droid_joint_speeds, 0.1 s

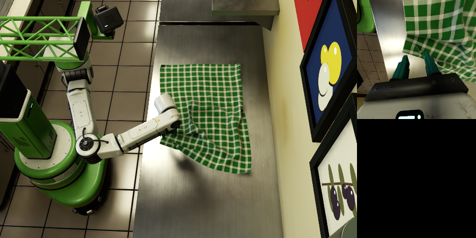R joints 77 86 -84 106 -93 97 -77, 722 -172 974, 0 0 -100, 96 27 0, 41. Torso joints 385. Camera 871 -966 2339, -7 54 -84, 100 6 -5

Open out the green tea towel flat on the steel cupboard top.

[0.00, 0.00, -0.09, -0.04, -0.03, -0.08, 0.51, 0.57, -0.009]
